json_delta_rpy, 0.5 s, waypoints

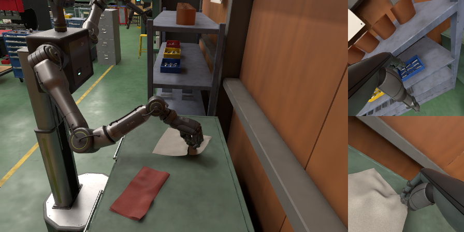R 777 -465 1133, 25 -2 -97, 96 -10 25, 0, tips 19 47 147, 27 57 148, 8 59 149, -12 51 67, -26 50 61. L 401 408 1497, 0 0 -100, -100 0 0, 114, tips 18 13 147, 25 -124 148, 5 -125 149, -15 -125 145, -33 -123 122. Camera 681 -1287 1707, 0 88 -47, 100 2 5

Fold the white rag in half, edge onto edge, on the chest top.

{"right": {"position": {"x": 46.6, "y": 11.4, "z": -2.7}, "rotation": {"roll": -0.2, "pitch": 0.7, "yaw": 5.5}, "thumb": {"thumb_x": 1.4, "thumb_y": 20.5, "thumb_z": -8.3}, "index": {"index_x": -2.8, "index_y": -7.8, "index_z": -3.7}, "middle": {"middle_x": -2.2, "middle_y": -10.8, "middle_z": -5.6}, "ring": {"ring_x": -0.5, "ring_y": -0.4, "ring_z": -0.3}, "little": {"little_x": 0.4, "little_y": 0.0, "little_z": 0.1}}, "left": {"position": {"x": -0.9, "y": -0.2, "z": 0.2}, "rotation": {"roll": 0.0, "pitch": -0.1, "yaw": 0.0}, "thumb": {"thumb_x": 0.0, "thumb_y": -0.1, "thumb_z": 0.0}}}
